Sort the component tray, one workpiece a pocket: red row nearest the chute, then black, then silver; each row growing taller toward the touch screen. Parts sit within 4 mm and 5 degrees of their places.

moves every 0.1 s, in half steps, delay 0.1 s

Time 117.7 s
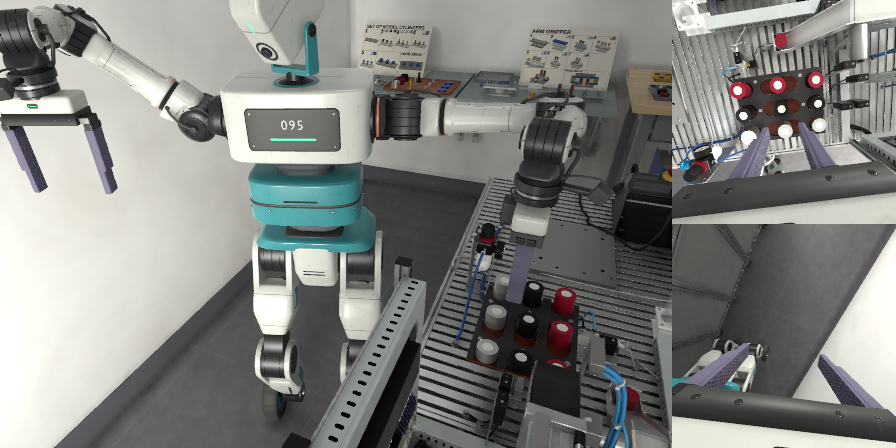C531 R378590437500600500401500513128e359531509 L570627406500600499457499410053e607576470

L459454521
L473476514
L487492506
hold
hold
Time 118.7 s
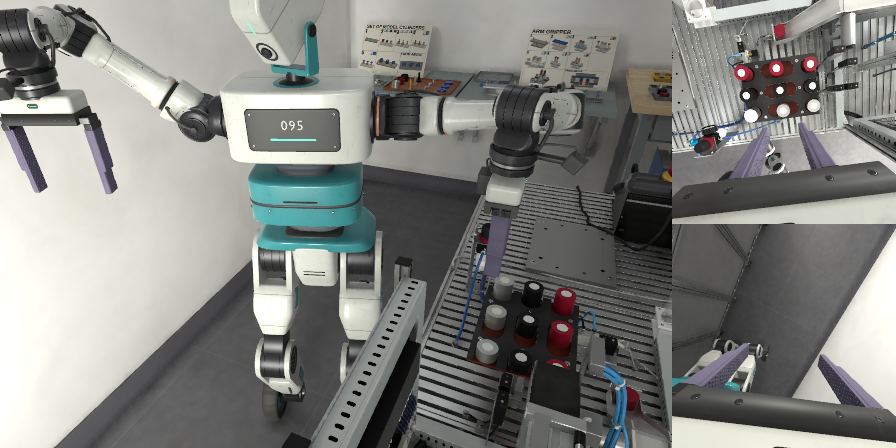C531 R378590437500600500401500513128e359532509 L563618409500600500456500410053e605572467

hold
hold
hold
hold
hold
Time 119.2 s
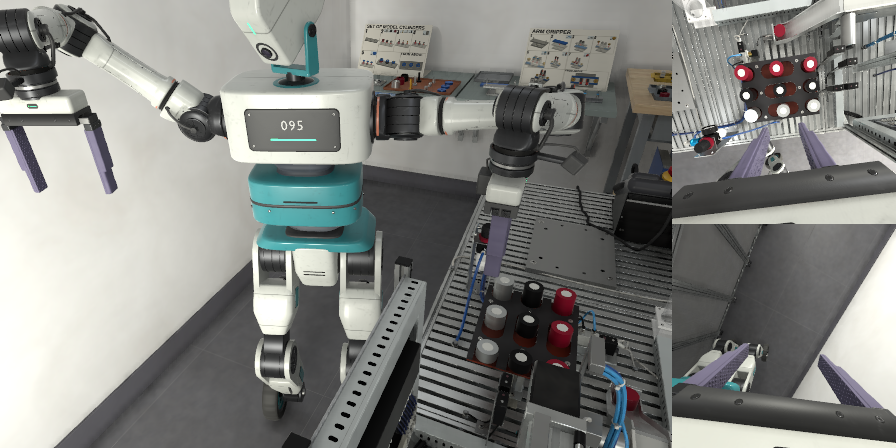C531 R378590437500600500401500513128e359532509 L563618409500600500457500410053e605572467

done
